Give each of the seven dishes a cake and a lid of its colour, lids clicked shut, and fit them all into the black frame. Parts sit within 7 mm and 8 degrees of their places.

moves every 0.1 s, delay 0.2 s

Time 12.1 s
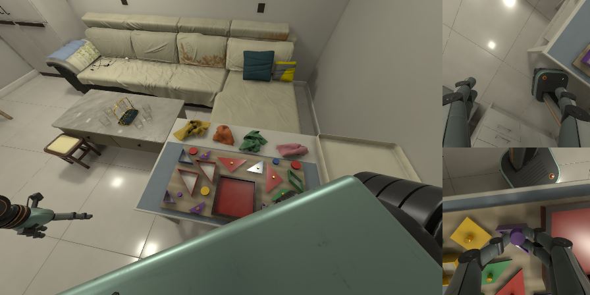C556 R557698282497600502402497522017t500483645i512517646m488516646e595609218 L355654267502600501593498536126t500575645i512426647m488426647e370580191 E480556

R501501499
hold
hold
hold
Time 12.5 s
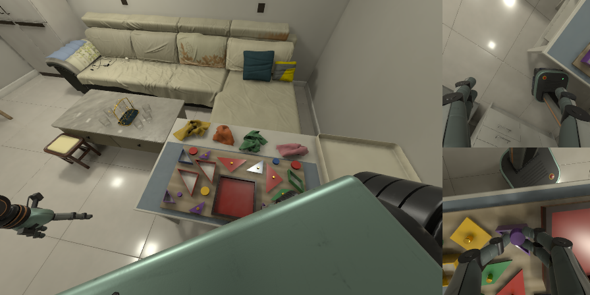C556 R557699282497600502402497522017t500483645i512517646m488516646e595609218 L355654267502600501593498536126t500575645i512426647m488426647e370580191 E480556

B503500500
B509500500
B514500500
hold
hold
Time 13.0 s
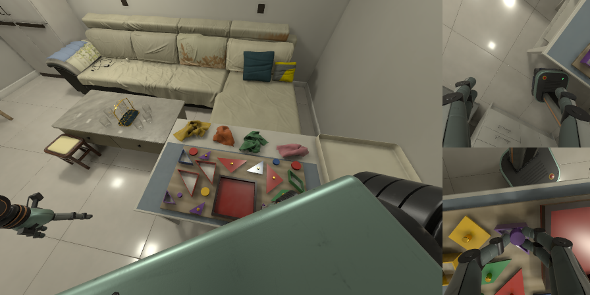C556 R556699283497600502402497521017t500483645i512517646m488516646e595609219 L355654268502600501593498536126t500575645i512426647m488426647e369580192 E480556

hold
hold
hold
hold
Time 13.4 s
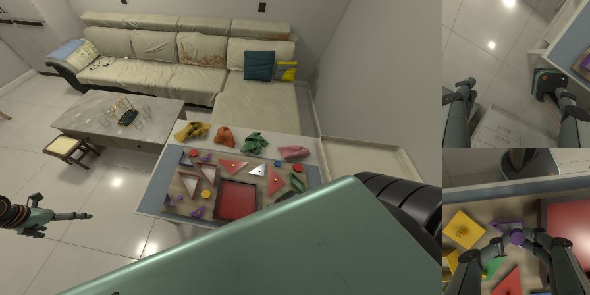C556 R557699282497600502402497522017t500483645i512517646m488516646e596609218 L355654267502600501593498536126t500575645i512426647m488426647e370579190 E480556

hold
hold
hold
hold
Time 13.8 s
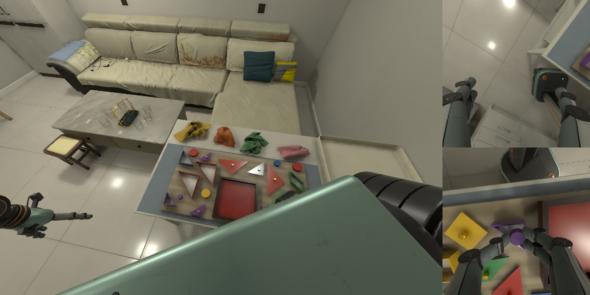C556 R557699282497600502402497521017t500483645i512517646m488516646e595609218 L355654267502600501593498536126t500575645i512426647m488426647e370580190 E480556

hold
R503504499500498500500
R504508499501497500500
R503508500
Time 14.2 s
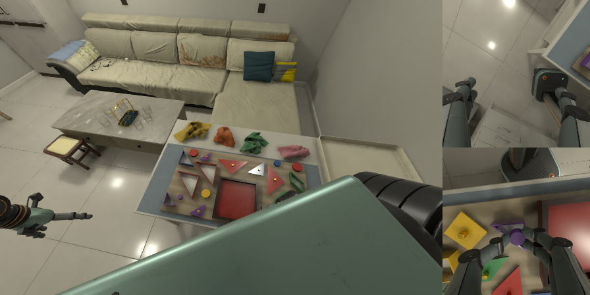C556 R557699282497600502402497521017t500483645i512517646m488516646e595609218 L355654267502600501593498536126t500575645i512426647m488426647e370580191 E480556

R501505500500499500500
R500503501
Rt500507498i500494499m500494498
Rt500502499i500498499m500498499
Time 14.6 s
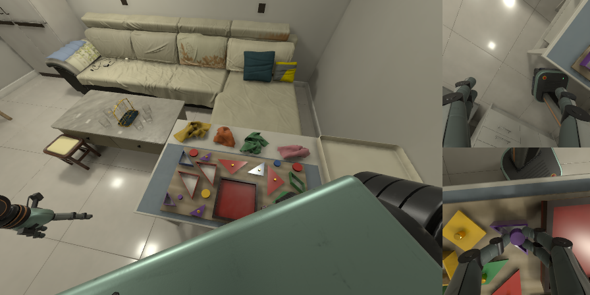C556 R557702282498600502402497518017t500483645i512517646m488516646e594610218 L355654267502600501593498536126t500575645i512426647m488426647e370580191 E480556

Rt500499500i500501500m500501500
Rt500498500i500502500m500502500
Rt500497500i500504500m500504500
Rt500497500
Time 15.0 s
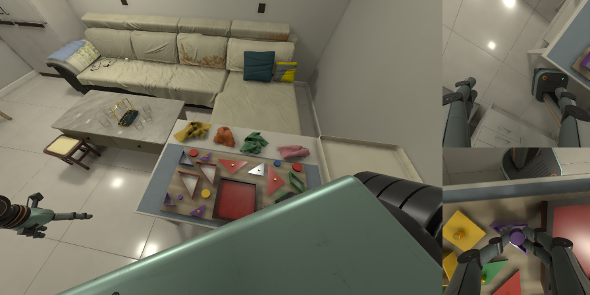C556 R557702282498600502402497518020t500481645i512519647m488518647e594610218 L355654267502600501593498536126t500575645i512426647m488426647e370580191 E480556

hold
Rt500498500m500502500
Ri500501500m500502500
R502498502
R505495508500501500500t500496500i500504500m500504500
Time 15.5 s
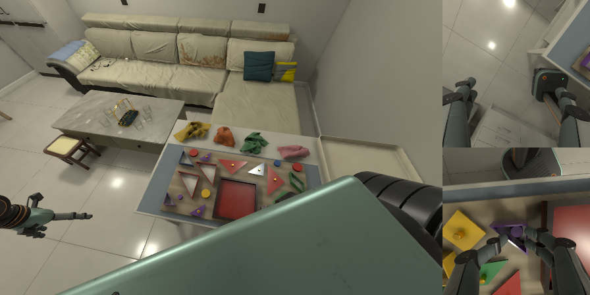C556 R557702282498600502402497518027t500477645i512522646m488521647e594610218 L355654267502600501593498536126t500575645i512426647m488426647e370580191 E480556

R511496522500504500500t500488500i500512500m500512500
R517499538500507500500
R521500550500509500500
R523499558500511500500
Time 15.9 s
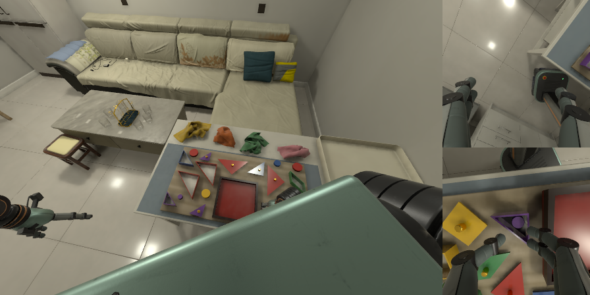C556 R561701291498600502403497523045t500468645i512530647m488530647e601611228 L355654267502600501593497536126t500575645i512426647m488426647e370580191 E480556

R523499560500511500500
R523499561500511500500
R523499559500511500500
R525499560501511500500
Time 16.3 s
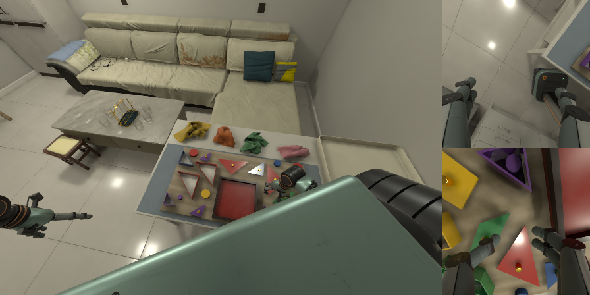C556 R570701315498600502408497538052t500465645i512534647m488534647e606613249 L355654267502600501593498536126t500575645i512426647m488426647e370580190 E480556

R526499560501511500500
R525499559500511500500
R524499558500511500500
R523499554501510500500
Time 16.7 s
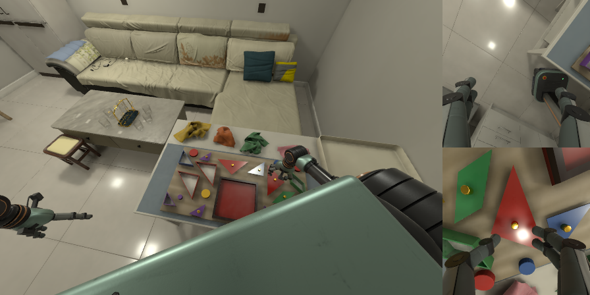C556 R580701341498600502415497553052t500465645i512534647m488534647e602615267 L355654267502600501593498536126t500575645i512426647m488426647e370580190 E480556

R517499540501507499500
R510498527501505499500
R503499512
R501499503
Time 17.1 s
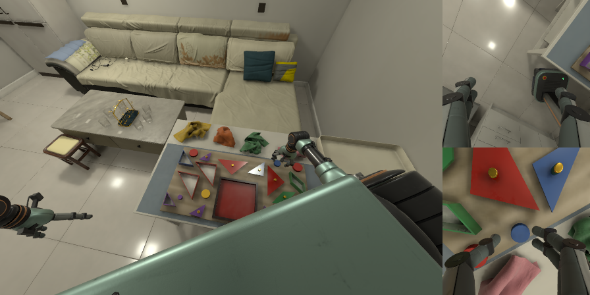C556 R587701358498600502422497562052t500465645i512534647m488534647e595616282 L355654267502600501593498536126t500575645i512426647m488426647e370580190 E480556

hold
hold
R500509499
R499519499
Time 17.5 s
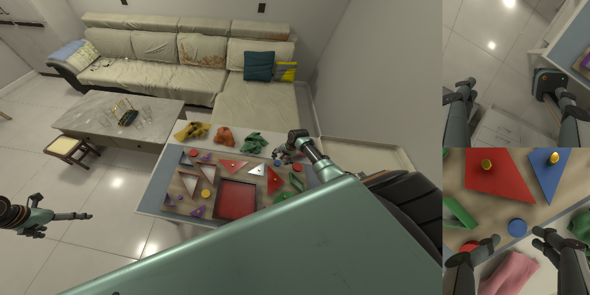C556 R588701360499600503422497562052t500465645i512534647m488534647e595616283 L355654267502600501593498536126t500575645i512426647m488426647e370579190 E480556

R498521499
R499515499t500503500i500497500m500497500
R500510499
R501507499i500497500m500497500
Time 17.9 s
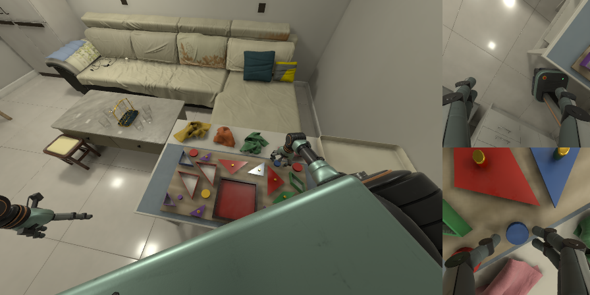C556 R587708360499600503422497562051t500466645i512534647m488534647e590618285 L355654267502600501593498536126t500575645i512426647m488426647e370580190 E480556

Rt500504500i500497500m500497500
Rt500501500i500499500m500499500
hold
R500499499t500505500i500495500m500495500
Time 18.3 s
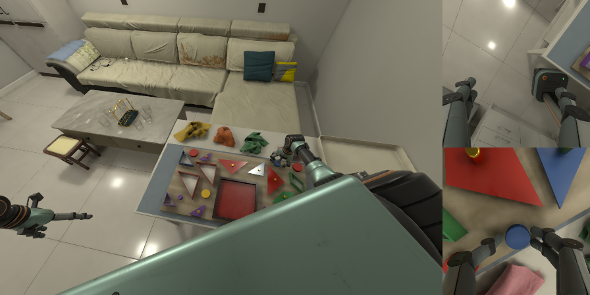C556 R587710360499600503422497562044t500469645i512530647m488530647e589619285 L355654267502600501593498536126t500575645i512426647m488426647e370580190 E480556

hold
Ri500495500m500495500
Rt500505500i500495500m500495500
Rt500501500i500499500m500495500
Rt500503499i500498499m500498499
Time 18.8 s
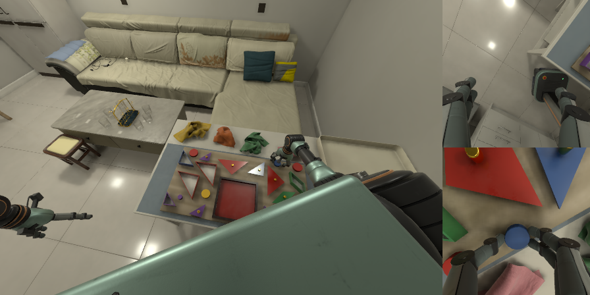C556 R587710360499600503422497562035t500473646i512526647m488525647e589619285 L355654267502600501593498536126t500575645i512426647m488426647e370580190 E480556

Rt500507497i500495498m500495498
Rt500510497i500493498m500494498
Rt500508498i500495499m500495499
Ri500494499m500495499
R500495500
R500489500
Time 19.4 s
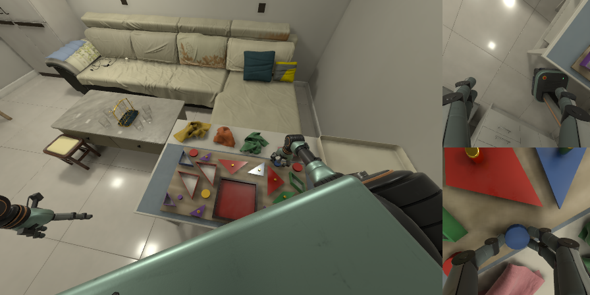C556 R587710360499600503422497562034t500475645i512526646m488525647e589619285 L355654267502600501593498536126t500575645i512426647m488426647e370580190 E480556

R496481500
R488475500
R477475502500501500500
R467482503t500508498m500494499
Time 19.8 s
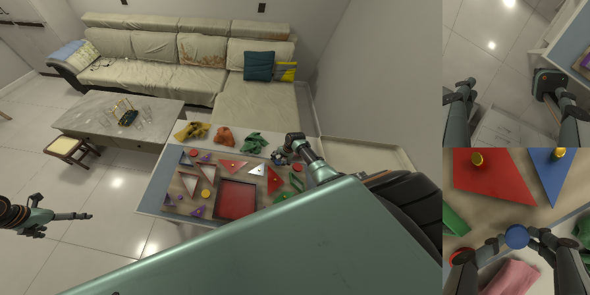C556 R585703360499600503422497562033t500475645i512525646m488525647e592618283 L355654267502600501593498536126t500575645i512426647m488426647e370580190 E480556

R466490503i500493498m500493498
R473496502500501501500t500509497
R485499502i500492498
R494500500m500493498
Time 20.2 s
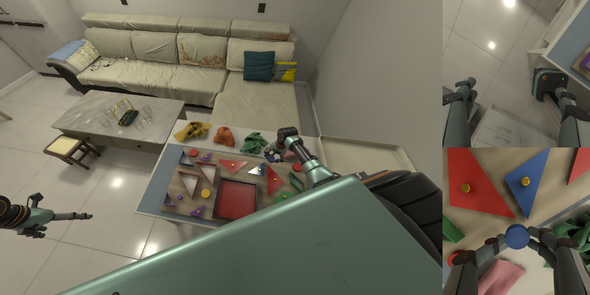C556 R572698361499600503423497564033t500475645i512525646m488525646e587621283 L355654267502600501593498536126t500575645i512426647m488426647e370580190 E480556

hold
hold
hold
hold
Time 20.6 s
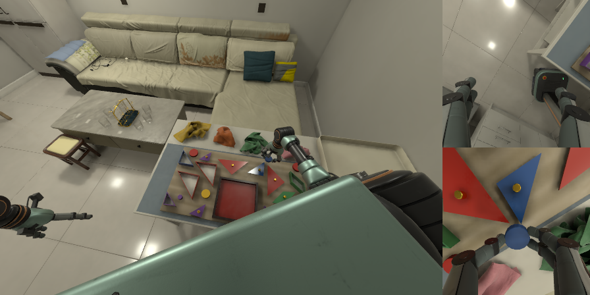C556 R570699362498600503423497564033t500475645i512525646m488525646e585621284 L355654267502600501593498536126t500575645i512426647m488426647e370579190 E480556

B500501501
B502505508
B505513520
B509523535
R497498499500500499500 B512533549
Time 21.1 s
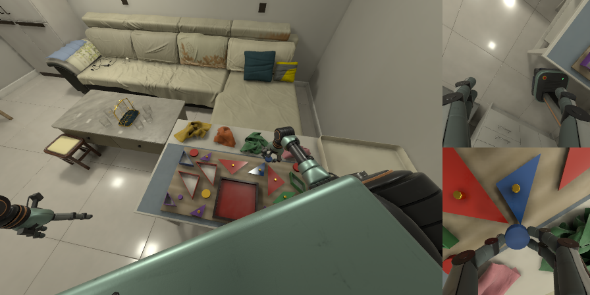C556 R570699362498600503423496564033t500475645i512525646m488525646e583621284 L355654267502600501593498536126t500575645i512426647m488426647e368580189 E480556

R495497499 B514541560
B515547569
B516550573
B516552577
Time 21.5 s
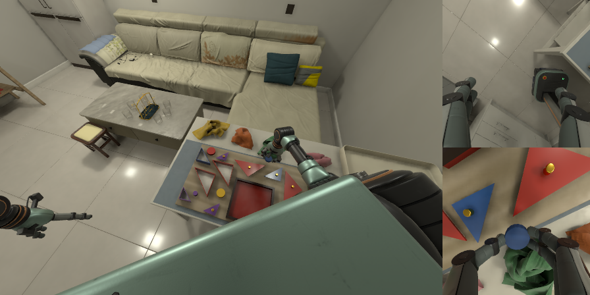C556 R570699361498600503423497564033t500475645i512525646m488525646e580621285 L354654267502600501593498536126t500575645i512426647m488426647e367580186 E480556

B515550575
B514547571
B513540561
B512534552
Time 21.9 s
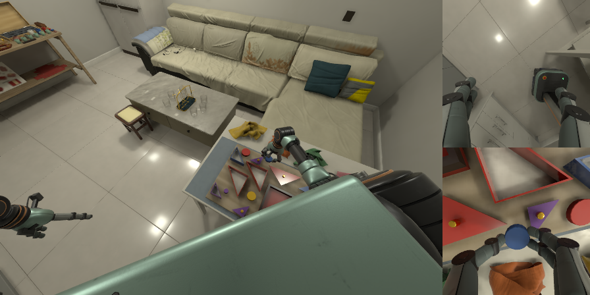C556 R571699361499600503423497564033t500475645i512525646m488525646e582621285 L355654267502600501593497536126t500575645i512426647m488426647e368579186 E480556

B509525539
B505515524
hold
hold
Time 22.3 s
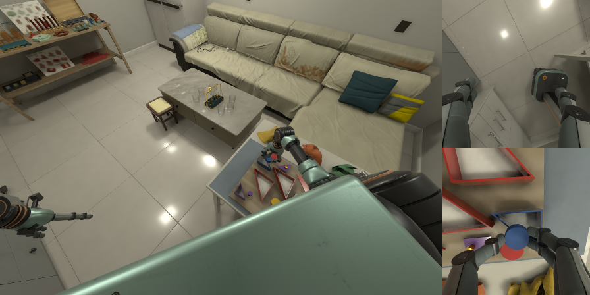C556 R572698361499600503423498564033t500475645i512525646m488525646e587621284 L356655267503600501593497536126t500575645i512426647m488426647e371579189 E480556

hold
hold
hold
hold
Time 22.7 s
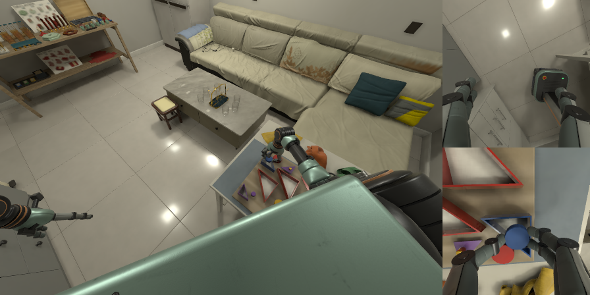C556 R570699362499600503423497564033t500475645i512525646m488525646e585621284 L355654267502600501593498536126t500575645i512426647m488426647e369579190 E480556

hold
hold
hold
R502505499
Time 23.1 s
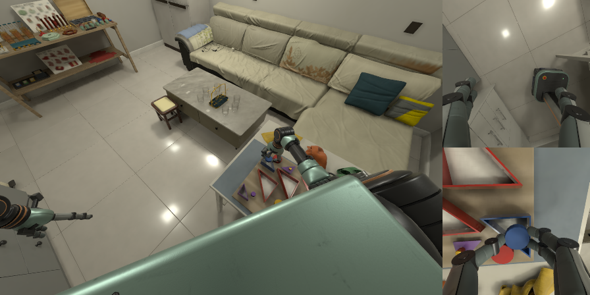C556 R571699362499600503423497564033t500475645i512525646m488525646e586621284 L355655267502600501593497536126t500575645i512426647m488426647e370580190 E480556

R501509498500501500500
R499509498
R500505499
R500502499
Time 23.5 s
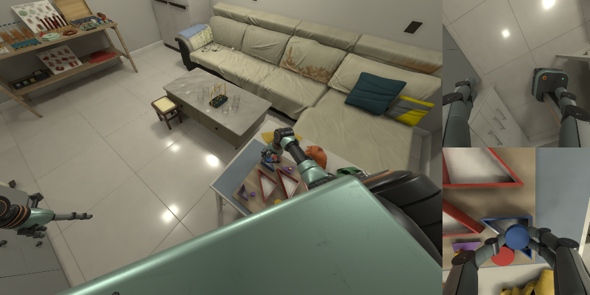C556 R571701361499600503424497564033t500475645i512525646m488525646e584622284 L355654267502600501593498536126t500575645i512426647m488426647e369580190 E480556

Rt500507499i500494499m500495499
R500500499t500502500i500498500m500498500
Rt500499500i500501500m500501500
Rt500498500i500502500m500502500
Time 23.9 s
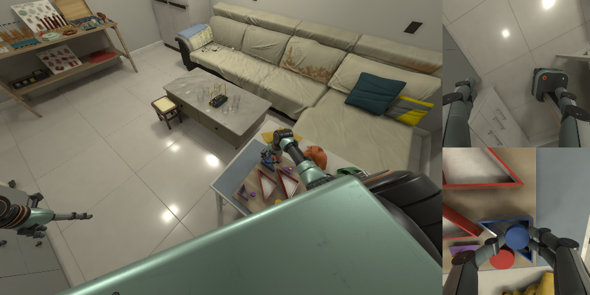C556 R571702361499600503424497565033t500475645i512525646m488525646e584622284 L355654267502600501593498536126t500575645i512426647m488426647e370580190 E480556

Rt500497500i500504500m500504500
Rt500496500i500504500m500504500
hold
Rt500497500i500502500m500502500
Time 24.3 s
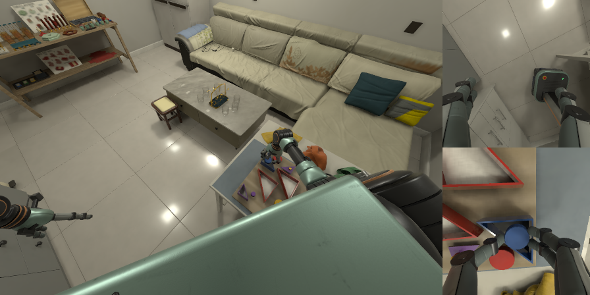C556 R570702361499600503424497564039t500472646i512528647m488528647e584622284 L355654267502600501593498536126t500575645i512426647m488426647e370580190 E480556

Rm500502500
Ri500501500
Rt500496500i500504500m500504500
R502497500500501500500t500488500i500512500m500512500
R504495501500503500500
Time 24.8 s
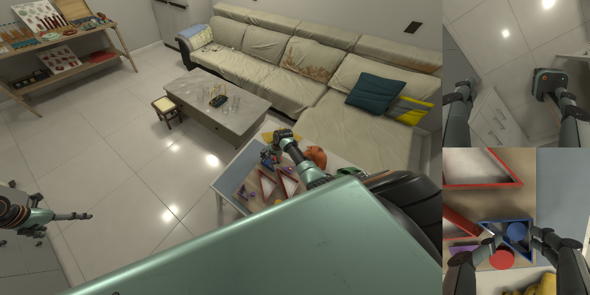C556 R570702361499600503424497564046t500468646i512531647m488531647e584622284 L355654267502600501593498536126t500575645i512426647m488426647e370580190 E480556

R513495504500510500500
R523497508500518500500
R534499512500526500500
R539500514500529501500
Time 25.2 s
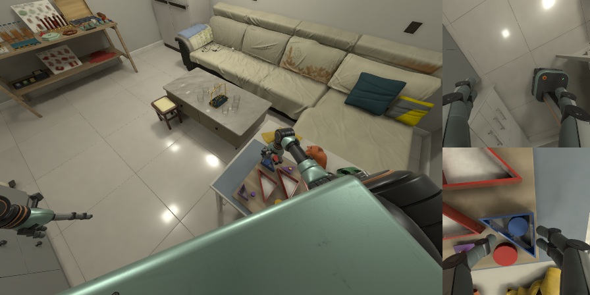C556 R575701363499600503433497574068t500457646i512542647m488542647e586620286 L355654267502600501593498536126t500575645i512426647m488426647e370580190 E480556

R533500511500524501500
R522499506500516500500
R510499502501508499500
hold
